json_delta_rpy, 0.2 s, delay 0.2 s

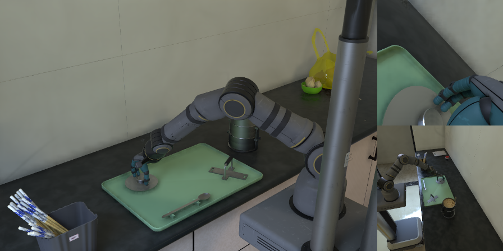R 591 215 27, 5 0 -100, 100 -7 5, 50, tips 13 8 105, 20 70 106, 5 70 105. Base. Camera -483 913 819, 69 -58 -43, -65 -76 -1

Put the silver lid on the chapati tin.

{"arm": {"position": {"x": -0.2, "y": -0.3, "z": -0.1}, "rotation": {"roll": -0.3, "pitch": 0.6, "yaw": 0.0}, "grip": 0.58, "thumb": {"thumb_x": 0.4, "thumb_y": 3.1, "thumb_z": -0.1}, "index": {"index_x": 0.0, "index_y": -1.2, "index_z": 0.0}, "middle": {"middle_x": 0.0, "middle_y": -3.2, "middle_z": 0.0}}}
